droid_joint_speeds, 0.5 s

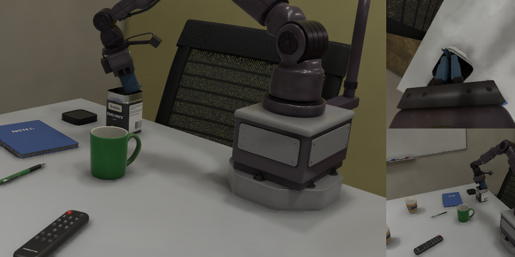R joints 10 59 28 74 -41 75 -18, 464 -1 125, -24 -31 -92, -73 68 -4, 7. Camera -518 1010 479, 58 -76 -31, -78 -62 7

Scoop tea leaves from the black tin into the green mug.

[0.47, -0.33, 0.20, 0.64, 0.08, -0.87, -0.05, 1.00]
